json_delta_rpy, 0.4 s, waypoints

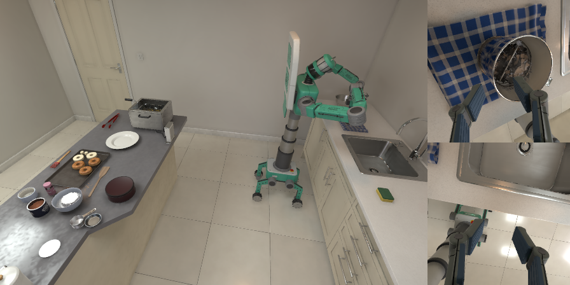R 373 -220 291, 18 0 -98, 0 -100 0, 43. L 584 243 153, 0 -35 -94, 0 -94 35, 42. Base. Camera -387 -1953 1107, -16 80 -58, 98 20 1

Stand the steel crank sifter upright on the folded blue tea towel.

{"right": {"position": {"x": -0.1, "y": -0.2, "z": 0.0}, "rotation": {"roll": -0.1, "pitch": 0.0, "yaw": 0.0}}, "left": {"position": {"x": -17.6, "y": 10.0, "z": 59.8}, "rotation": {"roll": 0.1, "pitch": 0.1, "yaw": -0.1}}, "base": {"forward": 0.0, "left": 0.1, "turn_left": 0.0}}
